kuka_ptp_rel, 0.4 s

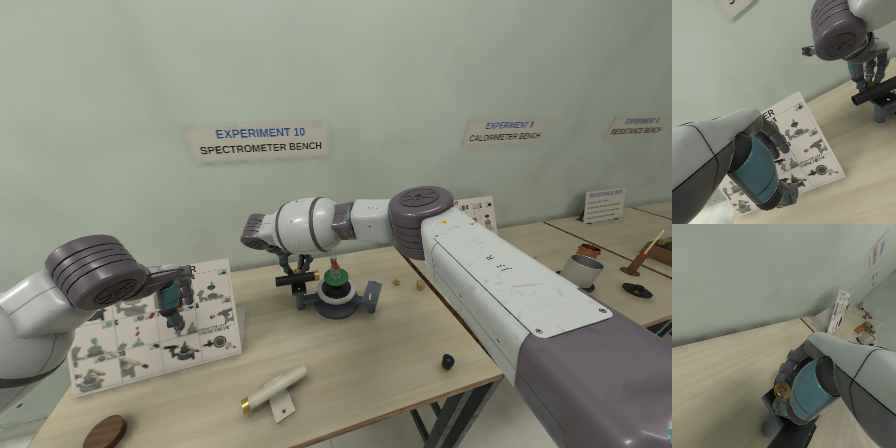R joints 101 7 -107 71 64 -94 124, 803 36 1004, -1 -1 -100, 54 -84 0, 20, tips 22 39 153, 34 80 154, 9 79 154. L joints 45 58 -28 133 41 -100 61, 563 297 1117, 0 -1 -100, -96 -26 0, 52, tips 21 -22 153, 33 -94 154, 9 -95 154. Torso joints 549. Base. Head -9 29. Camera 144 -14 1556, 87 -13 -48, -15 -99 0

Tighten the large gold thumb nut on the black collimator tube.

R: PTP_REL {A1 -0.31, A2 -0.47, A3 0.27, A4 -1.05, A5 0.42, A6 -0.95, A7 1.13}
R: GRIP(2.1)
R: SET_thumb({thumb_x 2.5, thumb_y 18.3, thumb_z -6.7})
R: SET_index({index_x -1.1, index_y -8.8, index_z -2.6})
R: SET_middle({middle_x -0.6, middle_y -9.1, middle_z -3.4})
L: GRIP(52.4)
